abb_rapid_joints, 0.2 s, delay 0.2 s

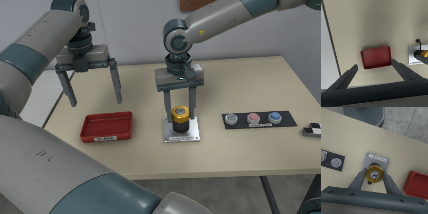R joints 110 -4 -116 79 -64 69 84, 601 119 55, 0 0 -100, 19 98 0, 58. L joints 96 44 -85 79 92 -100 17, 694 352 127, 0 0 -100, -31 -95 0, 128. Torso joints 577. Camera 48 327 563, 76 -20 -62, -32 -94 -8
T_ROB_R: MoveAbsJ [110.1,-4.0,-116.2,78.9,-63.6,68.6,84.0], vmax, fine, tool0;
T_ROB_R: g_MoveTo 57.6;
T_ROB_L: MoveAbsJ [96.2,44.0,-85.0,78.6,92.3,-99.8,17.1], vmax, fine, tool0;
T_ROB_L: g_MoveTo 128.0;
Set_torso [577.0];

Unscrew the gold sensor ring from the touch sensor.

T_ROB_R: MoveAbsJ [106.0,-2.1,-109.6,79.1,-70.1,73.8,27.7], vmax, fine, tool0;
T_ROB_R: g_MoveTo 47.6;
T_ROB_L: MoveAbsJ [96.2,44.0,-85.0,78.7,92.3,-99.8,17.1], vmax, fine, tool0;
